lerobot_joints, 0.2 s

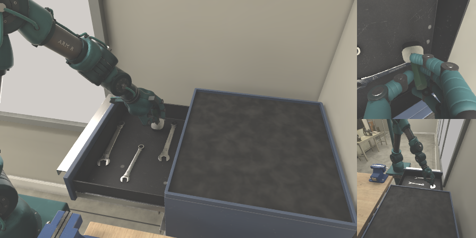R joints 35 17 129 -1 0 -30, 470 -309 96, 47 -31 -83, 87 1 50, 9, tips 0 -14 143, 35 -2 142, 12 14 148, -12 14 148, -35 -2 142. Camera -331 -555 746, 77 15 -63, 20 -98 1
{"j1.pos": 35.3, "j2.pos": 16.9, "j3.pos": 128.7, "j4.pos": -1.4, "j5.pos": 0.1, "j6.pos": -30.4, "grip.pos": 7, "thumb_x.pos": 0.0, "thumb_y.pos": -13.5, "thumb_z.pos": 142.6, "index_x.pos": 34.5, "index_y.pos": -2.3, "index_z.pos": 141.6, "middle_x.pos": 11.5, "middle_y.pos": 13.9, "middle_z.pos": 147.7, "ring_x.pos": -11.5, "ring_y.pos": 14.4, "ring_z.pos": 148.0, "little_x.pos": -34.5, "little_y.pos": -2.3, "little_z.pos": 141.6}

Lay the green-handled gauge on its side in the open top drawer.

{"j1.pos": 35.3, "j2.pos": 17.1, "j3.pos": 129.0, "j4.pos": -1.4, "j5.pos": -0.8, "j6.pos": -29.9, "grip.pos": 0, "thumb_x.pos": 0.0, "thumb_y.pos": 5.5, "thumb_z.pos": 133.6, "index_x.pos": 34.5, "index_y.pos": -2.6, "index_z.pos": 141.4, "middle_x.pos": 11.5, "middle_y.pos": -3.8, "middle_z.pos": 140.5, "ring_x.pos": -11.5, "ring_y.pos": -6.6, "ring_z.pos": 138.0, "little_x.pos": -34.5, "little_y.pos": -2.6, "little_z.pos": 141.4}
